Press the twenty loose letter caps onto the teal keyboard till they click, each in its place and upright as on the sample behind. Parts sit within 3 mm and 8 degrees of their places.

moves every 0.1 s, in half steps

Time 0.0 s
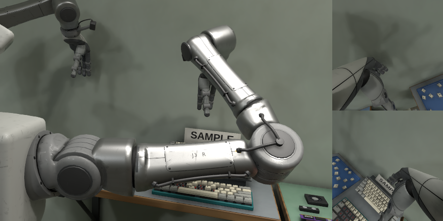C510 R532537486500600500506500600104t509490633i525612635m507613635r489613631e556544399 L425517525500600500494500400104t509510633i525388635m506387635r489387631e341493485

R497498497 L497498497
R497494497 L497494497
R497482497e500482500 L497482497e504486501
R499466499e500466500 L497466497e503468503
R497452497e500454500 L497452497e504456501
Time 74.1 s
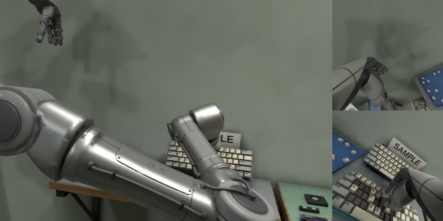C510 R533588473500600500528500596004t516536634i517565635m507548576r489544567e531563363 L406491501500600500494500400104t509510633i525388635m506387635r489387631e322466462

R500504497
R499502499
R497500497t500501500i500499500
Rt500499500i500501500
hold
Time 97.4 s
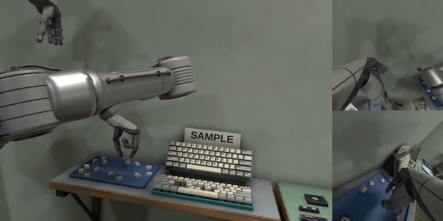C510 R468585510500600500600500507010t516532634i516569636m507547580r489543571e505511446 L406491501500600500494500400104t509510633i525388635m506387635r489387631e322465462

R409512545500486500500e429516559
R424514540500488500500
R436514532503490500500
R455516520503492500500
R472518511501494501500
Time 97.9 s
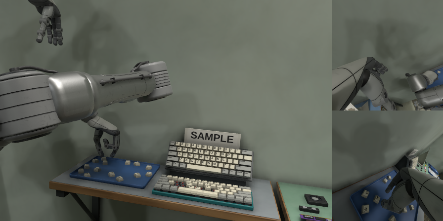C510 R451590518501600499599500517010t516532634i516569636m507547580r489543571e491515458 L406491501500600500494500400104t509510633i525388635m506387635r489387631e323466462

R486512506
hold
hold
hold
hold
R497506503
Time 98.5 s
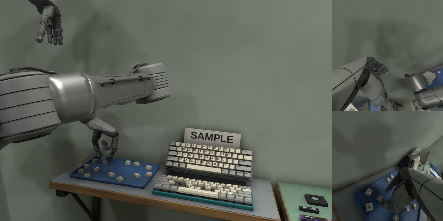C510 R450591519500600500598500517010t516532634i516569636m507547580r489543571e490517459 L406491501500600500494500400104t509510633i525388635m506387635r489387631e323466462

R496514507
R497518506
R499518501
R499514499
R499508499
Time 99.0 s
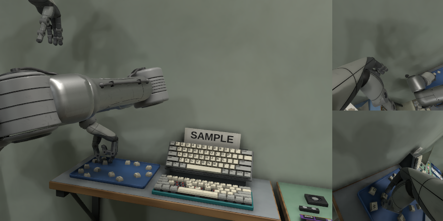C510 R450596521500600500598500517010t516532634i516569636m507547580r489543571e488520459 L406491501500600500494500400104t509510633i525388635m506387635r489387631e323466462

hold
hold
Ri500497500
Rt501504501i501495500
hold
Rt500504500
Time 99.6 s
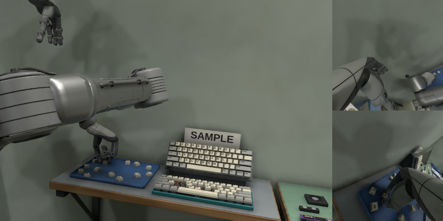C510 R450596521500600500598500517004t516535635i517565636m507547580r489543571e488520460 L406491501500600500494500400104t509510633i525388635m506387635r489387631e323466462

Rt500503499i500495499m500500499r500500499
Rm500500498r500500498
Rm500500497r500500497
R497492497t500503499
R497484497r500501498
R499476499m500500499
R499472499
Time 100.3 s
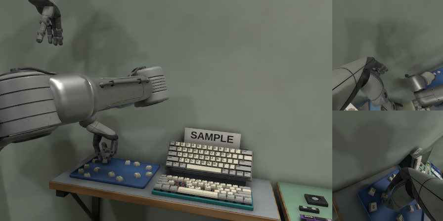C510 R450593521500600500598500517004t516535634i517563636m507547577r489544567e489519459 L406491501500600500494500400104t509510633i525388635m506387635r489387631e323466462

R497480497
hold
R499498499
hold
R500496497
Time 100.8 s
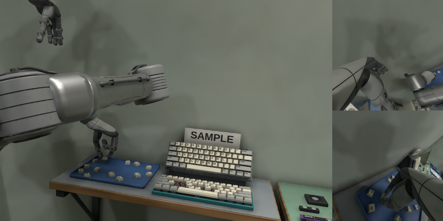C510 R450591521500600500598500517004t516535634i517563636m507547576r489544567e489518459 L406491501500600500494500400104t509510633i525388635m506387635r489387631e323466462

R507486490500492500500
R518476482500482500500
R537474469500466500500e557474460
R551476458500452500500e576470441
R567478445500442500500e598472414
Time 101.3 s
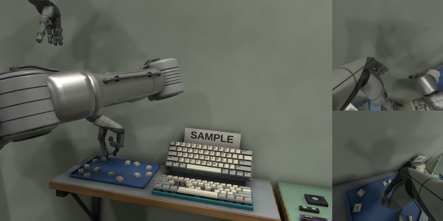C510 R457586515500600500592500540004t516535634i517563636m507547576r489544567e501512451 L406491501500600500494500400104t509510633i525388635m506387635r489387631e323466462

R578482434500434500500e609476388
R588484427500430500500e612476363
R593488421500432500500e603476343
R599492418499438501500e586476332
R602494415500446503500e565474328
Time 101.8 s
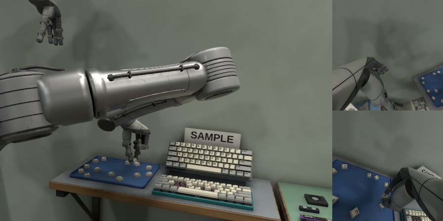C510 R481583496501600500552500585004t516535634i517563636m507547576r489544567e527505414 L406491501500600500494500400104t509510633i525388635m506387635r489387631e322466462

R600496417500460503500
R598500419501472501500
R593504427500482500500
R586506431499490501500
R572510442499494501500
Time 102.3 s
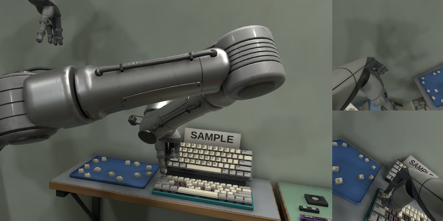C510 R506584476500600500530500595004t516535634i517563636m507547576r489544567e534499377 L406491501500600500494500400104t509510633i525388635m506387635r489387631e322466462

R559512452
R541516465
R527518476
R513512487
hold
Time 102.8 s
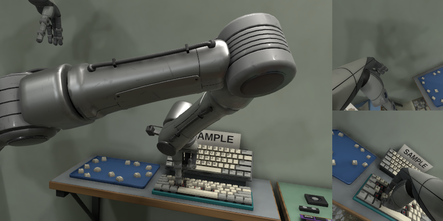C510 R516588468500600500528500596004t516535634i517563636m507547576r489544567e533496368 L406491501500600500494500400104t509510633i525388635m506387635r489387631e322466462

hold
hold
R496500499
R494504500
R496504499
R497502497t500502499
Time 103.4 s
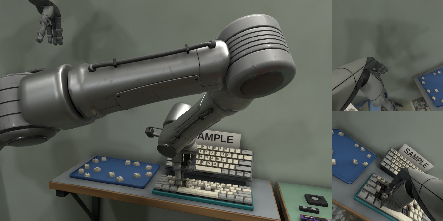C510 R516589468500600499529501596004t516535634i517563636m507547576r489544567e533497368 L406491501500600500494500400104t509510633i525388635m506387635r489387631e322466462

Rt500501500i500499500
Rt500499500i500501500
hold
Rt500499500i500501500
Rt500499500i500501500
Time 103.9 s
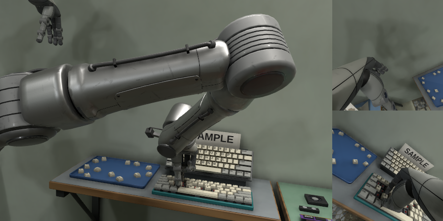C510 R516589468500600499529501596005t516534634i517564636m507547576r489544567e533497368 L406491501500600500494500400104t509510633i525388635m506387635r489387631e322466462

Rt499497500i499503500
Rt499496500
hold
Rt500497500i500501500
Rt500497500i500501500
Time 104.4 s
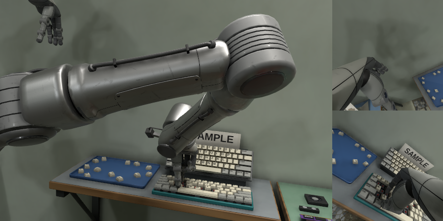C510 R516589468500600499529501596010t515530634i517567636m507547576r489544567e533497368 L406491501500600500494500400104t509510633i525388635m506387635r489387631e322466462

R497492497
R496486493496500501500t500499500
R493488482492500503500t500502500i499503500m500500501r500500501
R489492475487498504500t501503500i500502500m500500502r500499503
R490498479m500500502
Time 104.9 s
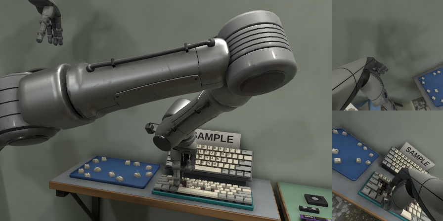C510 R515588464497600493528507596011t515531634i517569636m507547578r489544569e532496366 L406491501500600500494500400104t509510633i525388635m506387635r489387631e322466462

R496502490m500500502
R499504496499502499500m500500502r500500501
R499504499r500500501
R497504497
R497506497
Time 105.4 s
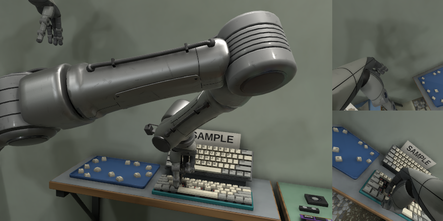C510 R514589463498600492528508596010t515531634i517569636m507547580r489543571e532496367 L406491501500600500494500400104t509510633i525388635m506387635r489387631e322466462

hold
Ri499501500
hold
hold
R499494496507500499500
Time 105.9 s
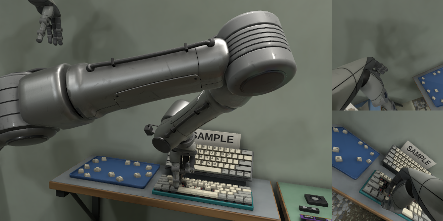C510 R514589464498600493528507596010t515531634i516569635m507547580r489543571e532496367 L406491501500600500494500400104t509510633i525388635m506387635r489387631e322466462

R496484496516498496500
R487476504513492496500
R477472517504486499500
R463476537500474500500
R449484551500464500500
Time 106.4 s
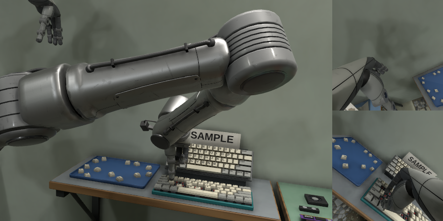C510 R509584469500600500514500599011t515531634i516570636m507547580r489543571e532495366 L406490501500600500494500400104t509510633i525388635m506387635r489387631e322466462

R438492562500454500500
R431498569500450500500
R428502572501448501500
R428508569501448501500e496516598
R433512564501452499500
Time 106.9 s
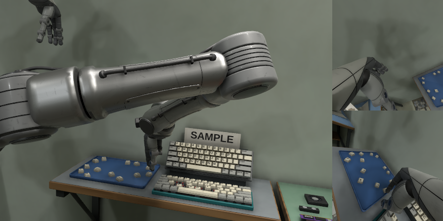C510 R491585488500600499468500595011t515531634i516570636m507547580r489543571e534501387 L406491501500600500494500400104t509510633i525388635m506387635r489387631e322466462

R443516557501458499500
R456524541501468501500
R472524525501480501500
R486514511501490499500 L499498496
hold
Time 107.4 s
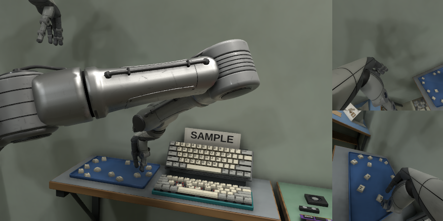C510 R483591496500600500449500586011t515531634i516570636m507547580r489543571e531503402 L406491501500600500494500400104t509510633i525388635m506387635r489387631e322466462

hold
hold
hold
Re504516499
Re508532494
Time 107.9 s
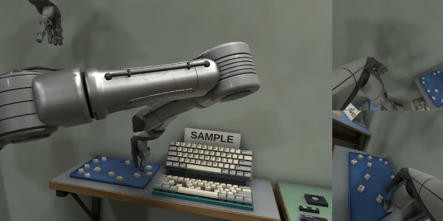C510 R483591496500600500449500586011t515531634i516570636m507547580r489543571e531504402 L406491501500600500494500400104t509510633i525388635m506387635r489387631e322466462

Re508540494
Re510540490
Re507544496
Re508546492
Re507550493
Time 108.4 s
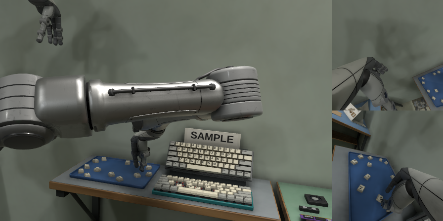C510 R483591496500600500449500586011t515531634i516570636m507547580r489543571e534515399 L406491501500600500494500400104t509510633i525388635m506387635r489387631e322466462

Re504552496
Re504556496
Re503562494 Le504498501
R499498499e500570494
Re497576497
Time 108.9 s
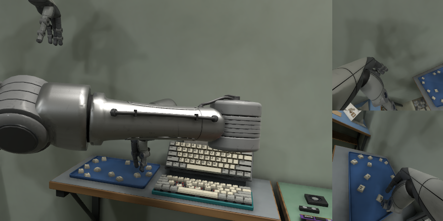C510 R483591496500600500449500586011t515531634i516570636m507547580r489543571e535530396 L406491501500600500494500400104t509510633i525388635m506387635r489387631e322466462

Re493582499
Re487592501
Re480600503
Re472604508
Re463608511
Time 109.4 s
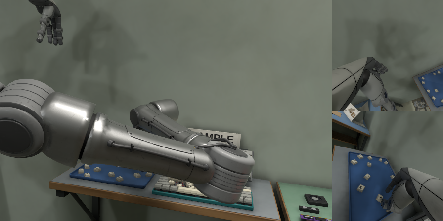C510 R483591496500600500449500586011t515532634i516570636m507547580r489543571e531553395 L406491501500600500494500400104t509510633i525388635m506387635r489387631e322466462

Re453608518
Re460580520
hold
hold
hold
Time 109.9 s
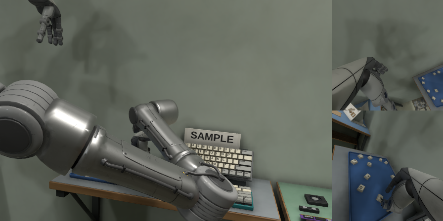C510 R483591496500600500449500586011t515532634i516570636m507547580r489543571e525569397 L406491501500600500494500400104t509510633i525388635m506387635r489387631e322466462

R497496497500500500500
R497498497
R494506497500502500500
R490514493500504500500
R492518492
R494518494
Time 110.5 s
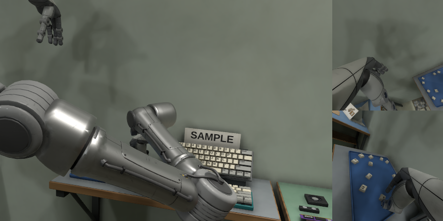C510 R482594495500600500451500587011t515532634i516570636m507547580r489543571e524571396 L406491501500600500494500400104t509510633i525388635m506387635r489387631e322466462

R497514497
R499508499
R499504499
hold
hold
Rt500502500i500496500
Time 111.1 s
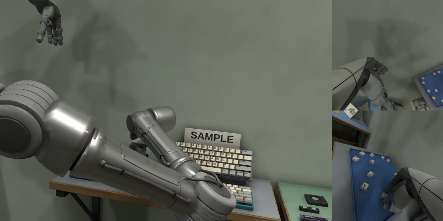C510 R482596495500600500451500587011t515532634i516570636m507547580r489543571e524572396 L406491501500600500494500400104t509510633i525388635m506387635r489387631e322466462

Rt501504500i501495500
Ri501495500
Rt500503501
Rt500501500i500496499m500500499r500500499
Rt500502499i500495499m500500498r500500498
Rt500503499m500500497r500500497
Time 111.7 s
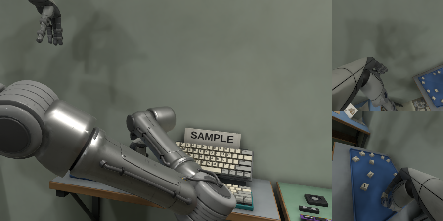C510 R482596495500600500451500587004t516535634i517564636m507547579r489543570e524572396 L406491501500600500494500400104t509510633i525388635m506387635r489387631e322466462

R497498497
R497494497m500500498
R499490499r500501499
R499482499
R499472499
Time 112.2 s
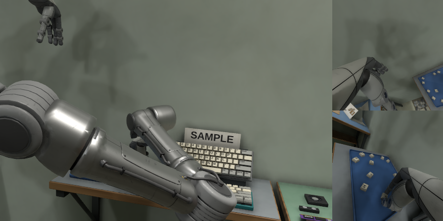C510 R482594495500600500451500587004t516535634i517564636m507547576r489544567e524571396 L406491501500600500494500400104t509510633i525388635m506387635r489387631e322466462

R499472499
hold
R497494497
hold
hold
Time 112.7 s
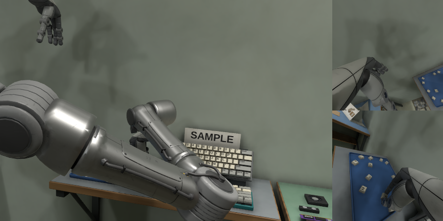C510 R482591495500600500451500587004t516535634i517564636m507547576r489544567e525569397 L406491501500600500494500400104t509510633i525388635m506387635r489387631e322466462

R500492497500494500500
R504484493500486500500
R510482490500474500500
R517484486500464500500
R523484483500454500500e508478506
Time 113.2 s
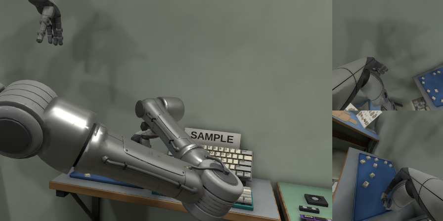C510 R485588493500600500433500574004t516535634i517564636m507547576r489544567e527565396 L406491501500600500494500400104t509510633i525388635m506387635r489387631e322466462

R525484480500444500500e506478511
R530486476500434500500e503476523
R534488475500428500500
R535490473499422501500
R537490472497418500500
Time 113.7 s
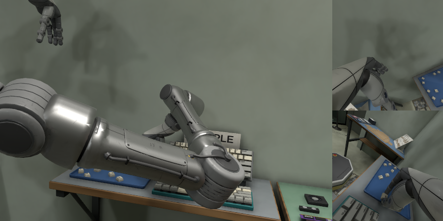C510 R494585487499600501402499519004t516535634i517564636m507547576r489544567e528559401 L406491501500600500494500400104t509510633i525388635m506387635r489387631e322466462

R538492470499416499500e499456547
R538494470499414499500e506430542
R540494469499414499500e507416541
R540494469497416497500e501420541
R538496470497420497500e497434534
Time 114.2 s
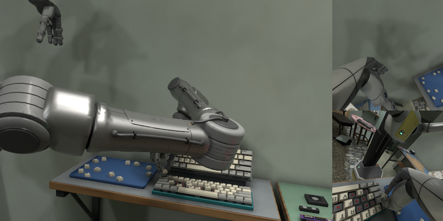C510 R504585480499600501417500444004t516535634i517563636m507547576r489544567e529542410 L406491501500600500494500400104t509510633i525388635m506387635r489387631e322466462

R535498470499424499500e496446530
R533502473499432499500e496452524
R530504476499438499500e496452518
R523506480500448497500e496458516
R518506484500458497500e497466511
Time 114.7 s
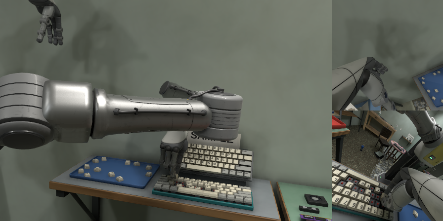C510 R512586474499600500460500408003t516535634i517563636m507547576r489544567e529528414 L406491501500600500494500400104t509510633i525388635m506387635r489387631e322465462

R513510487500470497500e499484507
R508508492499480499500
R503504494499490499500
hold
hold
hold
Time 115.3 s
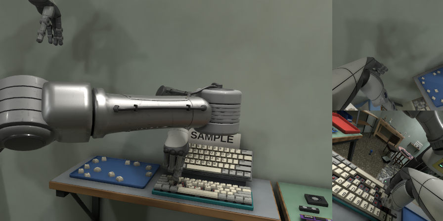C510 R514588472500600499472499404003t516535634i517563636m507547576r489544567e529525414 L406491501500600500494500400104t509510633i525388635m506387635r489387631e322466461

R496502499
R496506499e497496508
Re496490510
R499500499t500502499
Rt500501500i500499500
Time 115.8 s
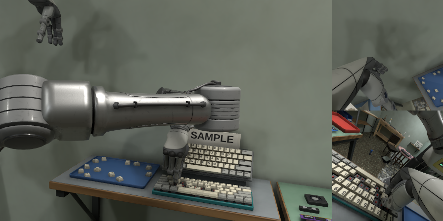C510 R514590473500600499472499404004t516535634i517563636m507547576r489544567e529524415 L406491501500600500494500400104t509510633i525388635m506387635r489387631e322466462

Rt500499500i500501500
R497498497
Rt500499500i500501500
Rt500499500i500502500
Rt499497500i499503500
